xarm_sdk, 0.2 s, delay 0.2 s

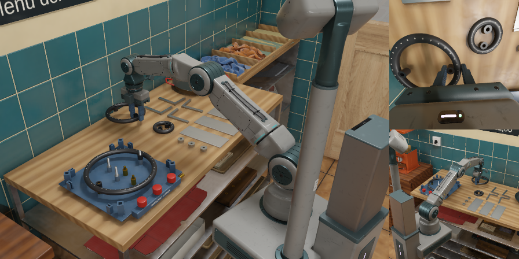R 737 104 62, 0 0 -100, -97 -24 0, 35. Base. Camera -450 825 845, 64 -56 -53, -66 -76 0
arm.set_servo_cartesian([736.8, 103.6, 61.6, 179.8, 0.1, -76.1])
arm.set_gripper_position(268)
base.move(0.0, 0.0, 0.0)

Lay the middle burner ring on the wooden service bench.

arm.set_servo_cartesian([748.2, 88.2, 14.7, 179.9, 0.2, -84.6])
arm.set_gripper_position(0)
base.move(0.0, 0.1, 0.0)
